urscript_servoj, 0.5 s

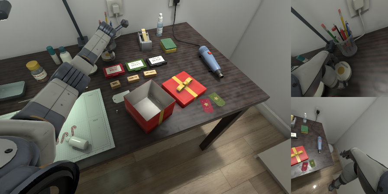R joints 113 42 -69 86 -102 100 -139, 500 -181 381, 0 0 -100, 100 0 0, 96, tips 15 -12 123, 21 106 124, 4 106 125, -13 107 122, -28 104 102. L joints 59 32 -31 38 9 -65 70, 610 466 35, 17 1 -99, -36 -93 -7, 43, tips 15 -6 124, 15 -85 125, 6 -44 69, -10 -40 61, -21 -39 55. Torso joints 480. Camera 108 30 513, 55 24 -80, 40 -91 0
servoj([1.9647, 0.7243, -1.2100, 1.4930, -1.7755, 1.7439, -2.4253]) # right
rq_move(0) # right
set_thumb([0.015, -0.012, 0.123]) # right
set_index([0.021, 0.106, 0.124]) # right
set_middle([0.004, 0.106, 0.125]) # right
set_ring([-0.013, 0.107, 0.122]) # right
set_little([-0.028, 0.104, 0.102]) # right
servoj([1.0345, 0.5584, -0.5356, 0.6596, 0.1487, -1.1416, 1.2151]) # left
rq_move(139) # left
set_thumb([0.015, -0.006, 0.124]) # left
set_index([0.015, -0.085, 0.125]) # left
set_middle([0.006, -0.044, 0.069]) # left
set_ring([-0.010, -0.040, 0.061]) # left
set_little([-0.021, -0.039, 0.055]) # left
set_torso([0.480])

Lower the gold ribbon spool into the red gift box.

servoj([1.0481, 0.5728, -0.5275, 0.7003, 0.1553, -1.1872, 1.1974]) # left
rq_move(179) # left
set_thumb([0.016, -0.022, 0.124]) # left
set_index([0.016, -0.069, 0.124]) # left
set_middle([0.006, -0.044, 0.064]) # left
set_ring([-0.010, -0.041, 0.057]) # left
set_little([-0.021, -0.041, 0.052]) # left
